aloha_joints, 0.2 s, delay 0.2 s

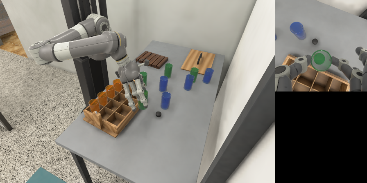R joints 89 94 105 120 -117 92 61, 571 -177 174, 44 19 -88, 51 -86 7, 43, tips 0 -34 175, 30 94 176, 0 32 178, -30 95 176. Torso joints 783. Base. Camera 968 -676 741, -49 57 -66, 76 65 0
[1.557, 1.645, 1.839, 2.089, -2.044, 1.609, 1.066, 0.28, 0.000, -0.034, 0.175, 0.030, 0.094, 0.176, 0.000, 0.032, 0.178, -0.030, 0.095, 0.176, 0.783, 0.000, 0.000, 0.000]

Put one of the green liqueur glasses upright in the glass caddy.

[1.725, 1.662, 1.901, 2.284, -1.890, 1.657, 0.888, 0.18, 0.000, -0.014, 0.169, 0.030, 0.094, 0.176, 0.000, 0.001, 0.167, -0.030, 0.095, 0.176, 0.779, 0.000, 0.000, 0.000]
